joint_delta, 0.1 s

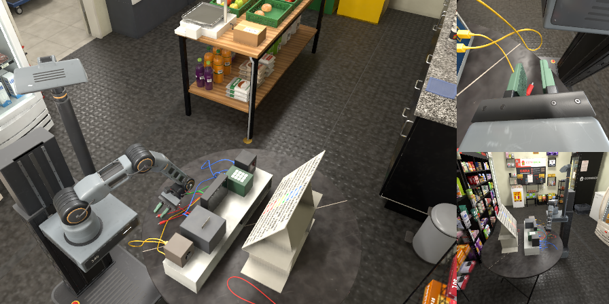R joints -74 68 84 -15 98 -23, 196 294 86, -2 -95 -32, -96 -7 26, 27. Torso joints 520. Base. Camera 1055 -322 1535, -42 56 -72, 79 61 1

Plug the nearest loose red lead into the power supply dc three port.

R514487506533467559500 B500500500
